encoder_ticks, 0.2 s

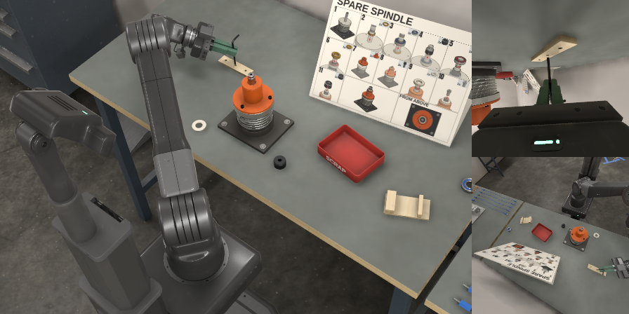R joints -51 66 60 -61 91 130, 613 330 70, 50 -78 -39, 84 54 0, 4. Torso joints 421. Base. Camera -405 -671 1349, 43 45 -78, 64 -77 -9
1463,2796,2733,1355,3079,3529,4,421,0,0,2048

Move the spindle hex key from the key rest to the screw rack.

1463,2796,2735,1356,3078,3532,0,421,0,0,2048
